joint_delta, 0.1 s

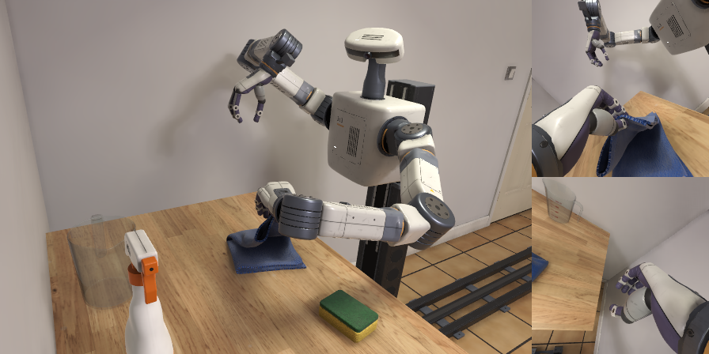R joints 125 18 -86 99 -92 101 -89, 490 -7 267, 0 0 -100, 97 -23 0, 32, tips 15 23 125, 21 70 125, 4 70 125, -13 71 122, -28 73 109. L joints 66 51 -46 63 139 -103 -78, 537 291 111, -13 -56 -82, 18 80 -57, 1, tips 15 -38 126, 22 -54 126, 3 -53 126, -13 -47 122, -27 -49 109. Torso joints 627. Camera 915 981 521, -41 -83 -38, -90 43 4

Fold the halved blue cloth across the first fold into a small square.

R500499500499500500500501t500500500i500500500m500500500r500500500l500500500 L503494501477495486490499t502476491i498512495m501508496r500500500l499500500
